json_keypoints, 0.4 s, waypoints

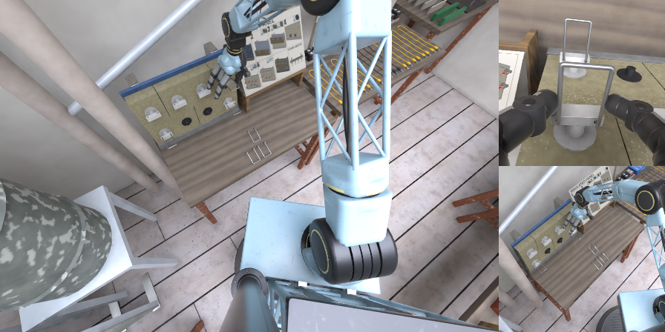R 732 401 307, 8 17 -98, -70 71 7, 44, tips 0 -35 176, 30 95 176, 0 32 178, -30 96 176. Base. Camera 0 212 1015, 41 6 -91, 14 -99 0
{"arm": {"points": [723.2, 380.8, 424.5, 754.6, 378.2, 304.4, 710.0, 423.5, 308.7], "thumb": [0.0, -34.7, 175.6], "index": [30.3, 95.2, 176.0], "middle": [0.0, 32.4, 177.6], "ring": [-30.3, 95.8, 176.2]}, "base": [0.0, 0.0, 0.000]}

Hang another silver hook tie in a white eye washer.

{"arm": {"points": [724.0, 381.0, 421.7, 755.4, 377.3, 301.3, 709.3, 424.2, 305.9], "thumb": [0.0, -35.7, 175.6], "index": [30.3, 94.9, 176.1], "middle": [0.0, 33.6, 177.8], "ring": [-30.3, 96.5, 176.2]}, "base": [0.1, 0.0, 0.000]}
